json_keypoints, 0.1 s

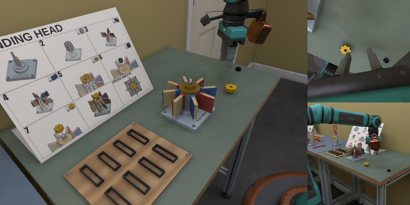R 485 145 95, -1 1 -100, 94 -35 -1, 42. Camera -6 640 408, 74 -33 -59, -43 -90 -4
{"arm": {"points": [485.9, 143.2, 215.3, 456.1, 155.6, 95.6, 514.1, 133.8, 95.0]}}

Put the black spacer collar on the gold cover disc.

{"arm": {"points": [513.3, 76.5, 192.4, 484.1, 87.5, 72.4, 542.1, 65.7, 72.3]}}
